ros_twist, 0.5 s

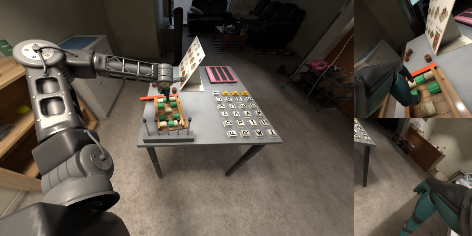R 433 -365 163, 0 0 -100, 100 0 0, 96, tips 15 -12 123, 21 106 124, 4 106 125, -13 107 122. L 391 596 112, 4 0 -100, -13 -99 -1, 25, tips 15 -19 124, 15 -74 125, 7 -44 74, -10 -40 66. Base. Head 63 49. Camera 196 70 556, 30 59 -75, 89 -45 0

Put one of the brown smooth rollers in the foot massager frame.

right_twist: {linear: {x: 0.000, y: 0.000, z: 0.000}, angular: {x: 0.00, y: 0.00, z: 0.00}}
right_gripper: {position: 0.096}
right_thumb: {thumb_x: 0.000, thumb_y: 0.000, thumb_z: 0.000}
right_index: {index_x: 0.000, index_y: 0.000, index_z: 0.000}
right_middle: {middle_x: 0.000, middle_y: 0.000, middle_z: 0.000}
right_ring: {ring_x: 0.000, ring_y: 0.000, ring_z: 0.000}
left_twist: {linear: {x: 0.054, y: 0.090, z: -0.006}, angular: {x: -0.01, y: -0.65, z: 0.19}}
left_gripper: {position: 0.027}
left_thumb: {thumb_x: 0.000, thumb_y: 0.000, thumb_z: 0.000}
left_index: {index_x: 0.000, index_y: 0.000, index_z: 0.000}
left_middle: {middle_x: 0.000, middle_y: 0.000, middle_z: 0.000}
left_ring: {ring_x: 0.000, ring_y: 0.000, ring_z: 0.000}
cmd_vel: {linear: {x: 0.000, y: 0.000}, angular: {z: 0.000}}
head: {pan: 0.00, tilt: 0.00}
